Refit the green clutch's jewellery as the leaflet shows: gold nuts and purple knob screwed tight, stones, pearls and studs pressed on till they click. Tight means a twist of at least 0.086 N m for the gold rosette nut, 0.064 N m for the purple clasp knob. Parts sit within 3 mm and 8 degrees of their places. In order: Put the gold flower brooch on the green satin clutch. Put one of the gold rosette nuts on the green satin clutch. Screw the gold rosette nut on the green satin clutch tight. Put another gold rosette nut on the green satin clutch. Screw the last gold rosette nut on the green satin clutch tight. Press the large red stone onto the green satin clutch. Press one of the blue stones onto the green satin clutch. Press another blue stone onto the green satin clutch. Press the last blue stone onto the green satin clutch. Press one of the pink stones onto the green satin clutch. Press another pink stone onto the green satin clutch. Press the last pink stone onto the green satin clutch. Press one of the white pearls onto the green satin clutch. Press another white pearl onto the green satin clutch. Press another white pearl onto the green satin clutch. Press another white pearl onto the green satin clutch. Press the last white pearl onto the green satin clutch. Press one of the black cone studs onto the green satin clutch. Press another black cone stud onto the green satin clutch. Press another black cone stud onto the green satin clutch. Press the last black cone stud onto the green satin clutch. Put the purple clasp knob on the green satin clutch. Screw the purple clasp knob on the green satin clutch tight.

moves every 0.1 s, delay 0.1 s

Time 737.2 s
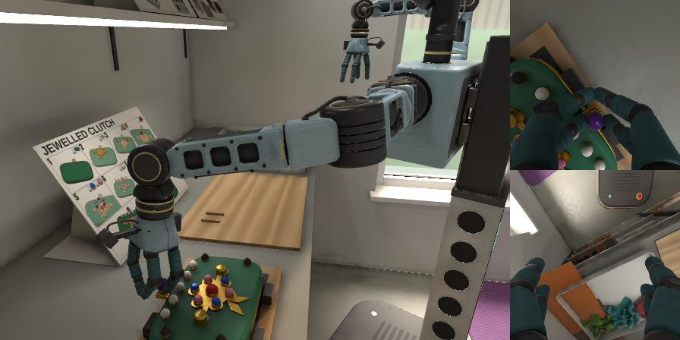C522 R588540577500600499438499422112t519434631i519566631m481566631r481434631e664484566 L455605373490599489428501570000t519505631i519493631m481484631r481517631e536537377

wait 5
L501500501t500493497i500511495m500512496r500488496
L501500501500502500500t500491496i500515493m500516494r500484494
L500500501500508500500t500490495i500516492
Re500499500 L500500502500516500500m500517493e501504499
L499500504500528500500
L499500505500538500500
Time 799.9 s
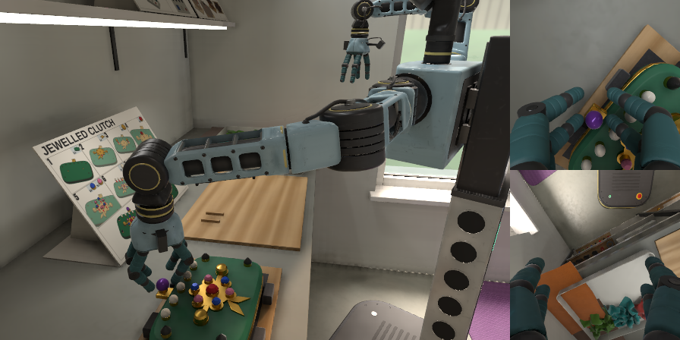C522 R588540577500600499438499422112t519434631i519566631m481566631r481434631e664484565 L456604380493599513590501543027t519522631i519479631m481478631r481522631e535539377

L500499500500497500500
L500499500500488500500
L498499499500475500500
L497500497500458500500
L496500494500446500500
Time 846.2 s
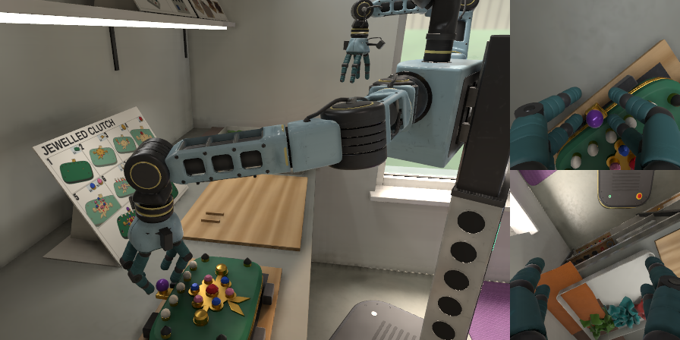C522 R588540577500600499438499422112t519434631i519566631m481566631r481434631e664483565 L455604379491599511578501562029t519523631i519477631m481477631r481524631e536538377

L501480501r500499500e502501499
L502479501e501502499
L502483501
L501489500
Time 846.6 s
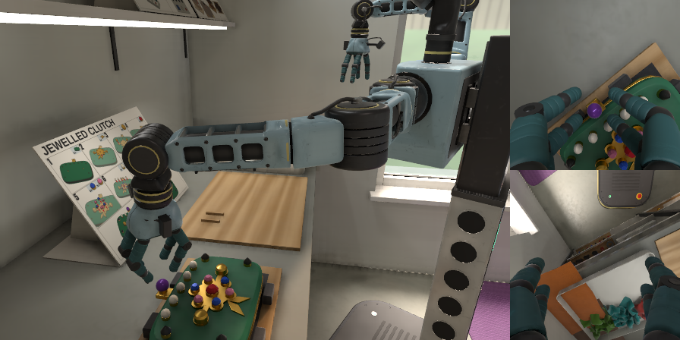C522 R588540577500600499438499422112t519434631i519566631m481566631r481434631e664483565 L455598379490599511578501563029t519523631i519477631m481477631r481523631e537538377

hold
hold
hold
hold
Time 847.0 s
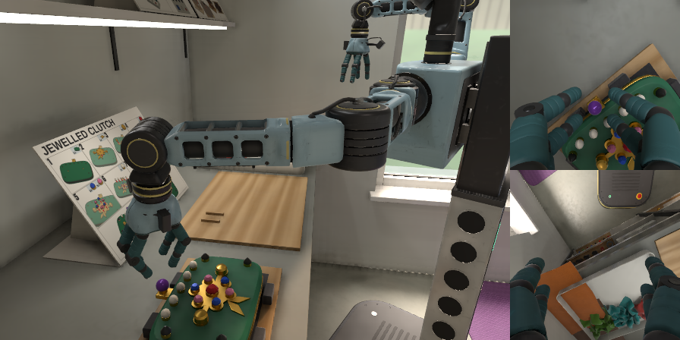C522 R588540577500600499438499422112t519434631i519566631m481566631r481434631e664484565 L455596379491599511578501562029t519523631i519477631m481477631r481523631e537538377

L504489500501497501500t500507500i500494500m500494500r500506499
L508480498502494502500t500519500i500482500m500482500r500518499
L519469495503489503500t500529500i500471500m500471500r500529500
L532463491504485503500t500528500i500471500m500471500r500529500e538501482
L546463488504482504500e551504481
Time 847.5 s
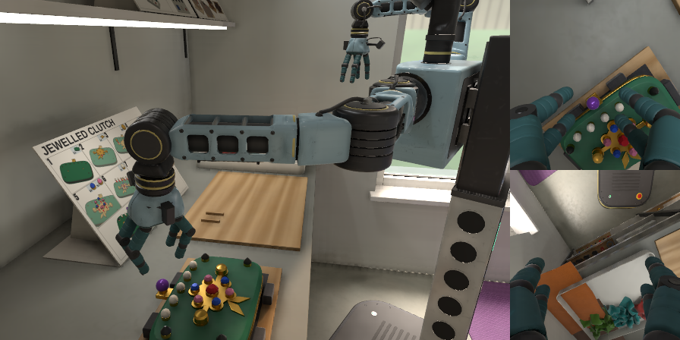C522 R588540577500600499438499422112t519434631i519566631m481566631r481434631e664484565 L457591379488599512575501567061t519540631i519462632m481462632r481538631e540538375

L555468486504481504500r500511499e560506481
L560475486504481504500e565507485
L561480486504481504500e567506490
L561483486504481504500m500499500e567509496
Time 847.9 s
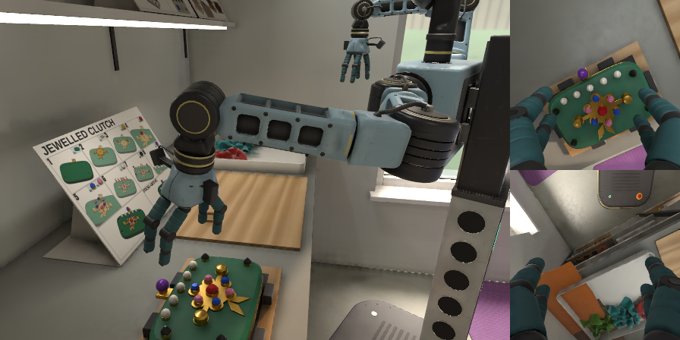C522 R588540577500600499438499422112t519434631i519566631m481566631r481434631e664483565 L472580375480597512559502580098t519558631i519443631m481443631r481557631e558539369

L559486486504481504500
L552489489503484504500
L542493492503487503500e540516506
L526495496e524516505
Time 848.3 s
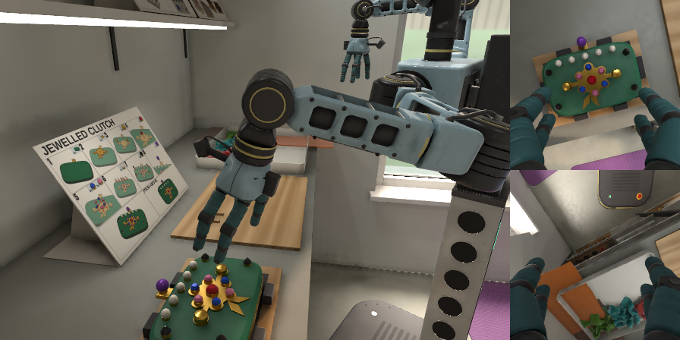C522 R588540577500600499438499422112t519434631i519566631m481566631r481434631e664482565 L491575370472595511541502591099t519558631i519443631m481442631r481558631e579542368

hold
L504499500
hold
hold
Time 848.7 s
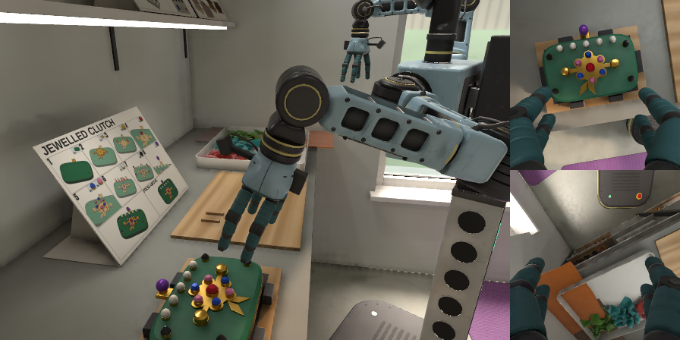C522 R588540577500600499438499422112t519434631i519566631m481566631r481434631e664483565 L497574369470595510535501594099t519558631i519443631m481442631r481558631e585546369

hold
hold
hold
hold
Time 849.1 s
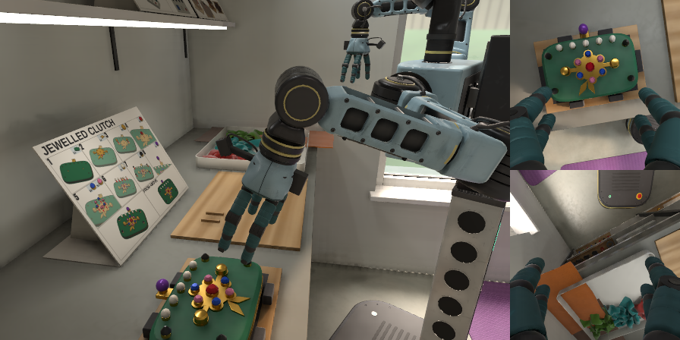C522 R588540577500600499438499422112t519434631i519566631m481566631r481434631e664483565 L497574369470595511535501594099t519558631i519443631m481442631r481558631e585546369

hold
hold
hold
hold
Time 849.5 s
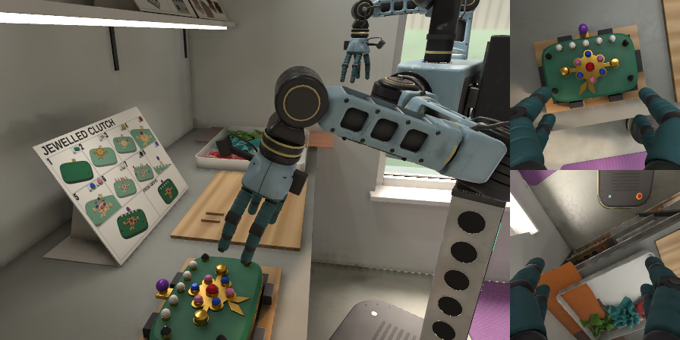C522 R588540577500600499438499422112t519434631i519566631m481566631r481434631e664483565 L497574369470595511535501594099t519558631i519443631m481442631r481558631e585546369

done
